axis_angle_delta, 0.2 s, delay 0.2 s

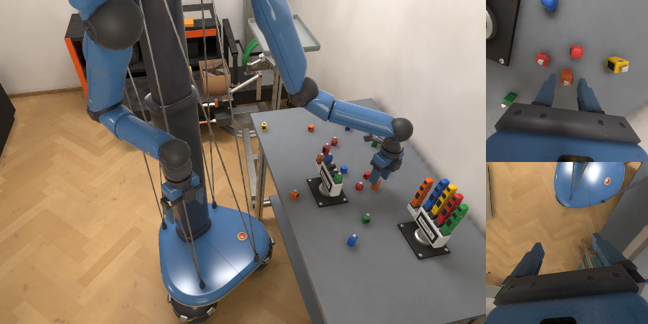R 210 -205 952, 0 0 -100, 0 100 0, 94. L 504 412 855, 0 0 -100, 24 97 0, 42. Base. Camera 762 -500 1770, -50 48 -72, 68 73 1

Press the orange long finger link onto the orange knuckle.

right position: 0.0 0.0 0.0
left position: 0.0 0.0 -2.4; rotation: 0.16 -0.23 -0.96 0.7; gripper: 3.2
